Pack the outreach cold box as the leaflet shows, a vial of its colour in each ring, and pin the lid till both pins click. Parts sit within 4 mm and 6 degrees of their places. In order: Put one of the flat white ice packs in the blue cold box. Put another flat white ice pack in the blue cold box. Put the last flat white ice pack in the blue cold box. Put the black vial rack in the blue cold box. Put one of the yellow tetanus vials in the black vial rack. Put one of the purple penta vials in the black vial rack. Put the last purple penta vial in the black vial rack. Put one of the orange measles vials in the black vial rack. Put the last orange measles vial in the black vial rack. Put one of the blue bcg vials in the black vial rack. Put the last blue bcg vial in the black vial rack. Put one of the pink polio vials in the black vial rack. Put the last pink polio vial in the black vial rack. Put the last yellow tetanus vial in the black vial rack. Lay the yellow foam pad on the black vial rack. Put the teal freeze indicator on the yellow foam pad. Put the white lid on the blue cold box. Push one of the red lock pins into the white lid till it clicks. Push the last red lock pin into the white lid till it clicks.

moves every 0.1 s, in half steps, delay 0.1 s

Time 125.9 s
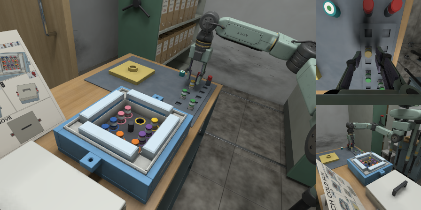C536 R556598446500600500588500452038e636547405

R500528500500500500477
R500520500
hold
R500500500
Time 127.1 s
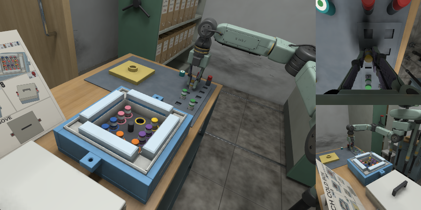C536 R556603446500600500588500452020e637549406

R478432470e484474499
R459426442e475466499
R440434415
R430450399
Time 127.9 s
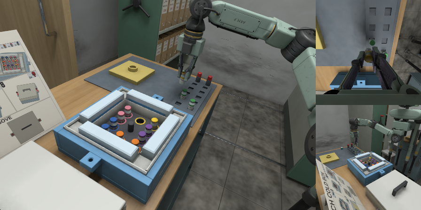C536 R536582419500600501588500452020e624536405

R425468396
R424468393e418476487
R428472394e417480485
R428476394
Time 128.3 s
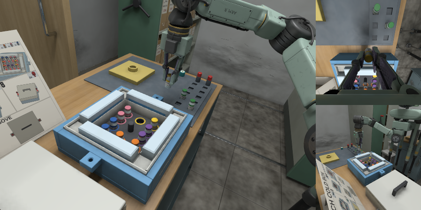C536 R520575395500600500588500452020e608530403

R425490389
R430514399
R450552430
R472580460
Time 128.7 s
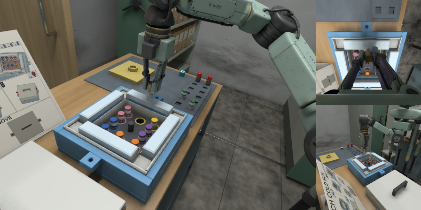C536 R504573373501600501588500452020e590526398

R490578486
R499558498
R501534502
R501516502
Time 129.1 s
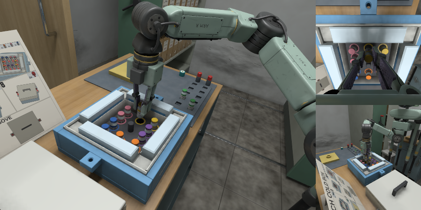C536 R500588368500600500588500452020e585531399

hold
hold
R499500502
hold
hold
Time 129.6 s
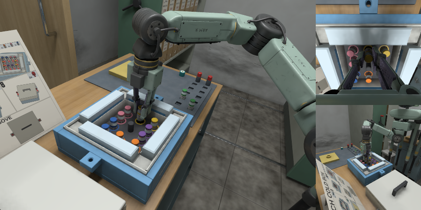C536 R501590368500600500588500452020e585532400

hold
R502502501
R502506501
R500514500e498516506
R500522500e496516505
R500526500
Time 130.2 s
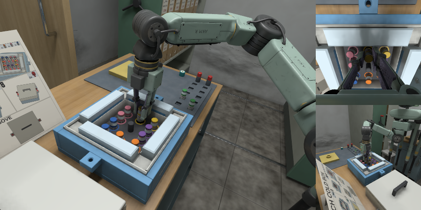C536 R501592368500600500588500452020e585534400

R500526500
R501516498
R500508500500500500514
R500502500500500500508
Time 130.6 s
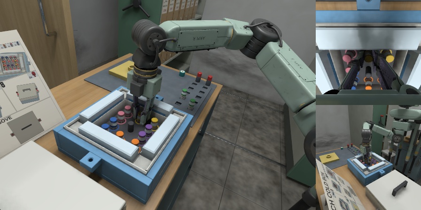C536 R501597368500600500588500452020e585536401

R500502500
hold
hold
hold
R500476500
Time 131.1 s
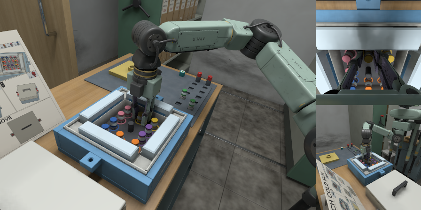C536 R501597368500600500588500452028e585536401

R502450501
R502428501
R500420500
R498432499
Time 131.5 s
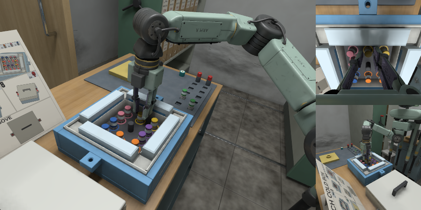C536 R501588368500600500588500452028e586531399

R500448500
R500464500
R500474500
R500486500
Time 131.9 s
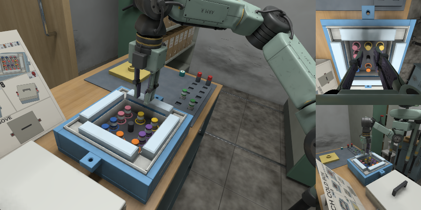C536 R501576368500600500588500452028e586526397

hold
hold
hold
B504498500
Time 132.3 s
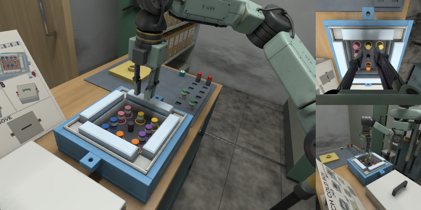C536 R501574368500600500588500452028e586525396

B516494500
B530488500
B542483500
B547481500
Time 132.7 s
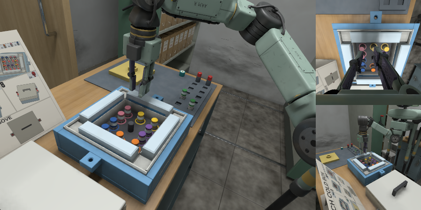C536 R495574375500600500588500452028e582525402

B545482500
B536486500
B521492500
hold
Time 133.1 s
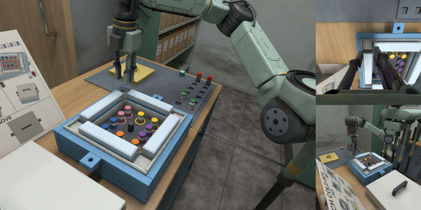C536 R482574390500600500588500452028e567525419

hold
hold
hold
hold
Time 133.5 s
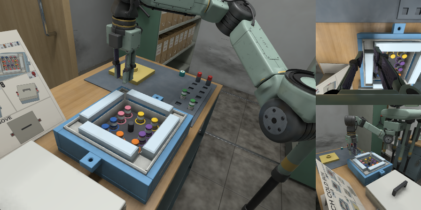C536 R483574390500600500588500452028e567525418

hold
R500496521500496500500
R501496546500488500538
R501504578500470500500
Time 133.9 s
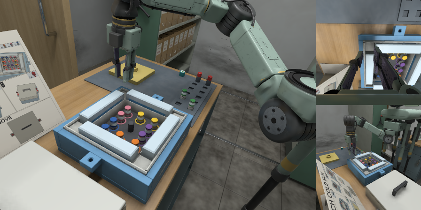C536 R483573393500600500589500454028e568526418

R501514599500450500500
R503520606500440500500
R503522601500436500500
R502522597502434501500
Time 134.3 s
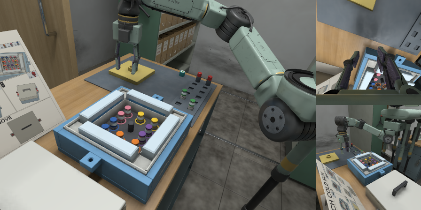C536 R483576413500600499599500490053e571532422

R500522590502436501500
R500522590502434501500
R500522588502434501500
R500520590502434501500
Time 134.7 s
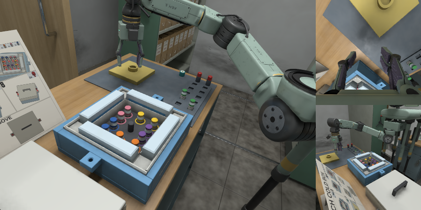C536 R484581433500600499593500537066e572539425

R499522592502436501500
R499526598502438501500
R500530602502440501500
R499536598502452501500
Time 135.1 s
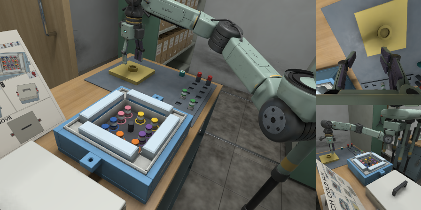C536 R484586454500600499565501576066e568544426

R500540584502468501500
R499540556502484501500
R498536533
R498526514
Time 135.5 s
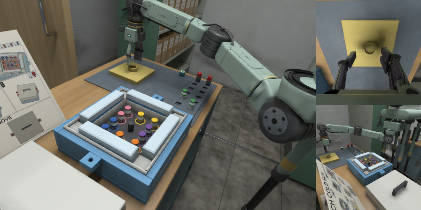C536 R484595469500600499549501587066e561549424

R499514504
R498506499
hold
hold
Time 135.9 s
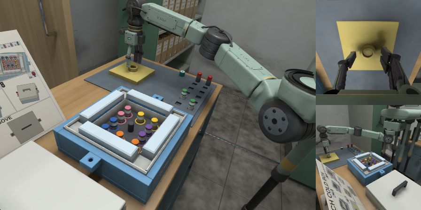C536 R484597470500600500549500587066e561551425

hold
hold
hold
R502498499
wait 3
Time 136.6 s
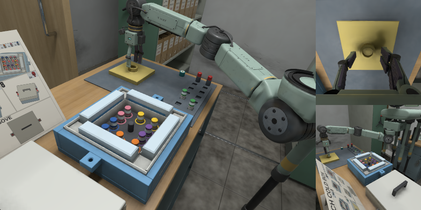C536 R484597470500600500549500587066e561550425

R501508498
R501516496
R501524498
R500526500500500500475
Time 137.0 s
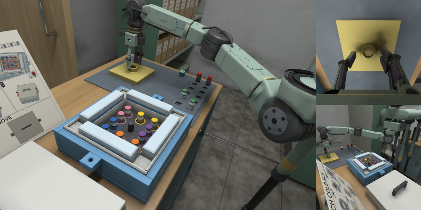C536 R485599469500600500549500587066e562551425

R498520499
R498508499
hold
R500500500
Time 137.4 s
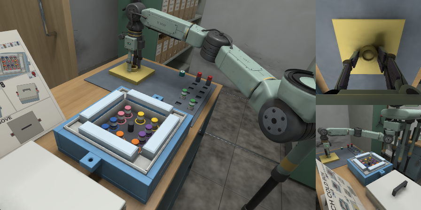C536 R484603469500600500549500587047e563553426

hold
hold
R502480494500500500493
R501458484500500500504
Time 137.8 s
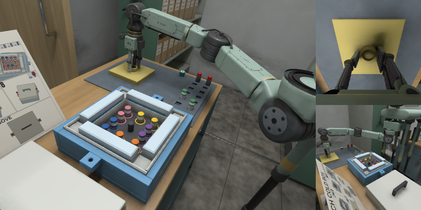C536 R484602469500600500549500587046e563552426

R503438455
R508432425
R510428405
R513434397
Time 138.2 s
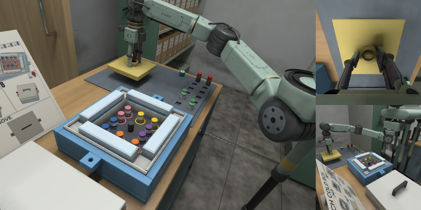C536 R485589458500600501549499587046e567547426

R512444391498498499500
R512450386e519478500
R511454382
R510458378
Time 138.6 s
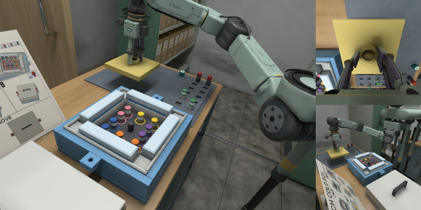C536 R488577434499600501548499588046e575540426

R512466380
R511472376
R511478376
R511482374
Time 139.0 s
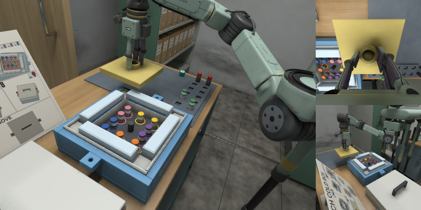C536 R490571408500600501548499588046e575535425

R513486374
R514494372
R514502372498498499500
R513510374
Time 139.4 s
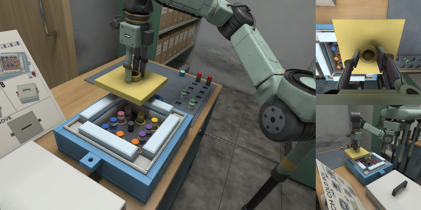C536 R492569381500600501548499588046e571530422

R511516388
R509518409
R505520435
R503520457
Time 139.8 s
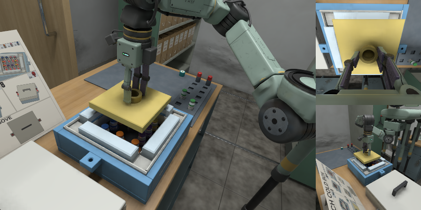C536 R494572360500600501547499588046e564526417

R500516479
R500510494e493512502
hold
hold
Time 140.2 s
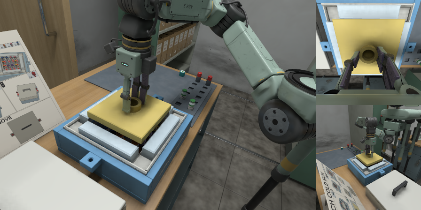C536 R495575356500600500547500588046e561527416

hold
R501502498
R501504498498502499500
R499510498
R498518499
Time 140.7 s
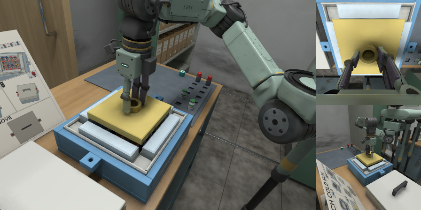C536 R495575356500600500548500588046e560527416

R500524500
R502524501
R500522500499500502500
R500520500
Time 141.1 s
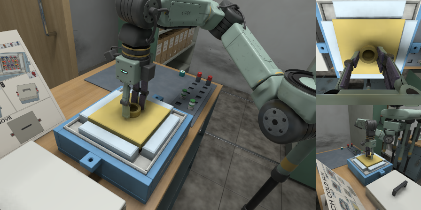C536 R495580356500600499548500588046e560529417

R500514500
R500508500500500500515
R500504500500500500512
hold
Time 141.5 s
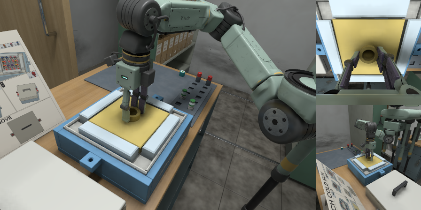C536 R495583356500600499548501588046e560530418

hold
hold
hold
R500478500
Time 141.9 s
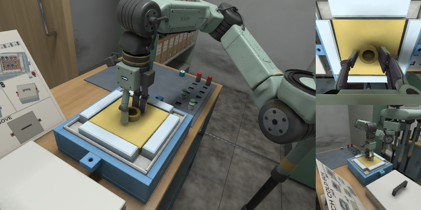C536 R495583356500600499548501588058e560530418

R501454504
R512436529
R526434560500500500486
R538460589
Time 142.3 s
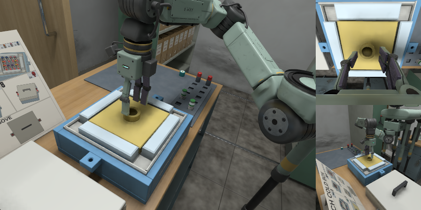C536 R496575358499600499548501588058e563527417

R544492608
R548514615
R549522613e582544531
R549524613502500499500
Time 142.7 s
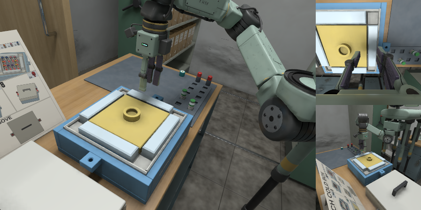C536 R505571379499600499548502588044e581531424

R547526613e591514509
R550528618e592506501
R550526618
R547524613e571508494
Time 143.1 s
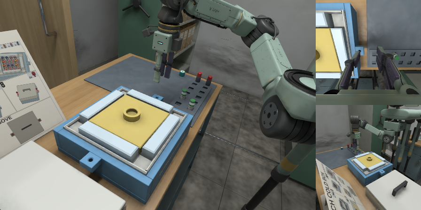C536 R516576404500600499548501588044e601537427

R548526615e568498489
R548524611
R548526615
R548526617
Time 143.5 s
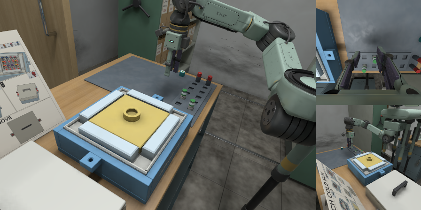C536 R526581428499600499548501588044e615540426

R545524612e528494490
R545524612502498499500e522488490
R548524617
R544528610502500501500
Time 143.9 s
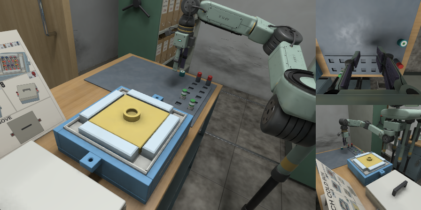C536 R537587453500600499547501588044e621542425

R544532603
R536536586
R528540567
R514538542
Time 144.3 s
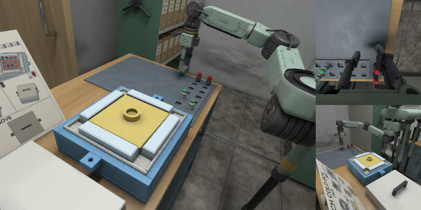C536 R547594475500600499547501588044e621546426

R504530520
R498520506
R498512501
R498504499
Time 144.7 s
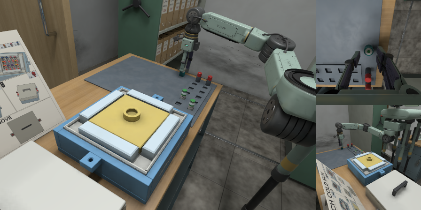C536 R549601481500600500547500588044e621550427

hold
hold
R498508501
R498516501
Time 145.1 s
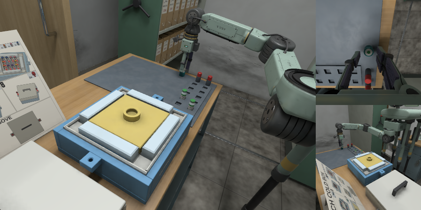C536 R549601481500600500547500588044e621550427

R498520501
R500518500500500500479
R500514500
R500508500
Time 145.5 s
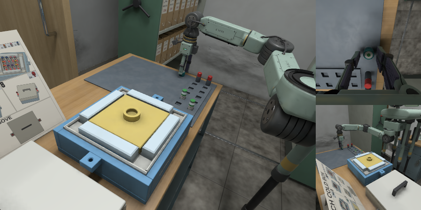C536 R549605481500600500547500588042e621552427

hold
hold
hold
hold
